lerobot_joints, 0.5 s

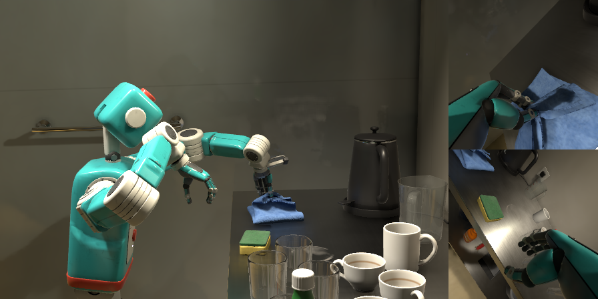R joints 130 61 -73 136 -80 94 -112, 269 -120 170, -1 0 -100, 98 18 -1, 31, tips 10 10 82, 13 51 83, 3 51 83, -8 52 80, -18 53 72. L joints 117 45 -108 78 73 -96 126, 443 268 67, 21 -13 -97, 3 -99 14, 1, tips 10 -21 83, 15 -31 82, 3 -32 83, -8 -28 81, -18 -30 72. Torso joints 260. Camera 377 -1461 564, -4 98 -21, 100 3 -3
{"right_j1.pos": 130.0, "right_j2.pos": 60.9, "right_j3.pos": -73.3, "right_j4.pos": 136.2, "right_j5.pos": -80.3, "right_j6.pos": 94.4, "right_j7.pos": -112.2, "right_grip.pos": 49, "right_thumb_x.pos": 9.8, "right_thumb_y.pos": 10.3, "right_thumb_z.pos": 82.0, "right_index_x.pos": 13.5, "right_index_y.pos": 51.4, "right_index_z.pos": 83.0, "right_middle_x.pos": 2.6, "right_middle_y.pos": 51.4, "right_middle_z.pos": 82.7, "right_ring_x.pos": -8.2, "right_ring_y.pos": 51.8, "right_ring_z.pos": 80.3, "right_little_x.pos": -18.4, "right_little_y.pos": 52.5, "right_little_z.pos": 72.0, "left_j1.pos": 116.7, "left_j2.pos": 45.0, "left_j3.pos": -107.6, "left_j4.pos": 77.8, "left_j5.pos": 73.3, "left_j6.pos": -96.0, "left_j7.pos": 125.6, "left_grip.pos": 2, "left_thumb_x.pos": 10.2, "left_thumb_y.pos": -20.6, "left_thumb_z.pos": 82.6, "left_index_x.pos": 14.6, "left_index_y.pos": -31.5, "left_index_z.pos": 82.4, "left_middle_x.pos": 3.3, "left_middle_y.pos": -32.3, "left_middle_z.pos": 82.6, "left_ring_x.pos": -8.2, "left_ring_y.pos": -28.0, "left_ring_z.pos": 80.7, "left_little_x.pos": -17.7, "left_little_y.pos": -30.1, "left_little_z.pos": 72.0, "t1.pos": 260.1}

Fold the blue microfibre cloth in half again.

{"right_j1.pos": 130.0, "right_j2.pos": 60.9, "right_j3.pos": -73.4, "right_j4.pos": 136.2, "right_j5.pos": -80.4, "right_j6.pos": 94.4, "right_j7.pos": -112.2, "right_grip.pos": 49, "right_thumb_x.pos": 9.7, "right_thumb_y.pos": 9.6, "right_thumb_z.pos": 81.6, "right_index_x.pos": 13.5, "right_index_y.pos": 51.8, "right_index_z.pos": 83.0, "right_middle_x.pos": 2.6, "right_middle_y.pos": 52.0, "right_middle_z.pos": 82.4, "right_ring_x.pos": -8.1, "right_ring_y.pos": 51.9, "right_ring_z.pos": 80.3, "right_little_x.pos": -18.8, "right_little_y.pos": 51.9, "right_little_z.pos": 72.6, "left_j1.pos": 112.0, "left_j2.pos": 52.3, "left_j3.pos": -107.2, "left_j4.pos": 76.6, "left_j5.pos": 72.5, "left_j6.pos": -88.2, "left_j7.pos": 120.7, "left_grip.pos": 0, "left_thumb_x.pos": 11.4, "left_thumb_y.pos": -37.6, "left_thumb_z.pos": 76.1, "left_index_x.pos": 12.7, "left_index_y.pos": -21.6, "left_index_z.pos": 77.5, "left_middle_x.pos": 2.9, "left_middle_y.pos": -29.0, "left_middle_z.pos": 81.0, "left_ring_x.pos": -8.2, "left_ring_y.pos": -28.6, "left_ring_z.pos": 80.7, "left_little_x.pos": -18.1, "left_little_y.pos": -30.8, "left_little_z.pos": 72.0, "t1.pos": 260.1}
